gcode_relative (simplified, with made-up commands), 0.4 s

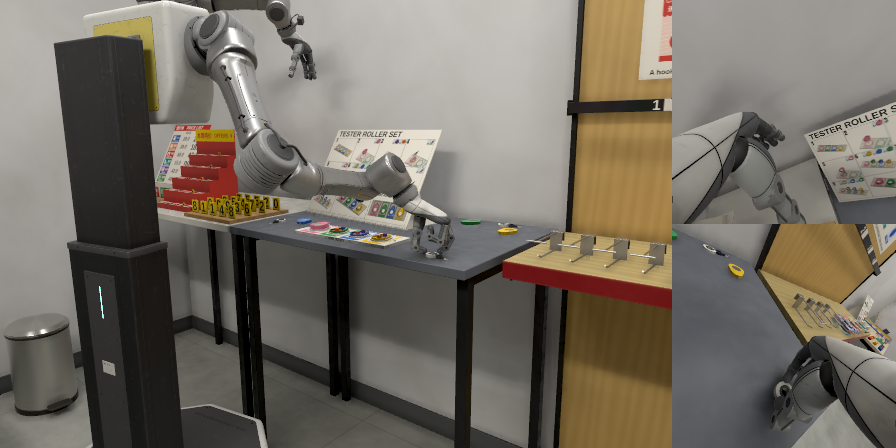R 282 -673 860, 0 0 -100, 44 -90 0, 12, tips 16 31 123, 18 72 124, 7 48 69, -11 46 61. L 675 -41 1347, 0 0 -100, -100 0 0, 104, tips 9 10 133, 25 -112 135, 7 -113 135, -11 -113 131. Base. Camera -953 -1142 1196, 84 51 -19, 51 -86 -3

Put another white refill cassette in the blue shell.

T1 G91 G1 X0.0 Y0.5 Z17.0 A0.0 B0.0 C0.0 S0.0
T1 M100 (ring) 0.0 0.0 1.1
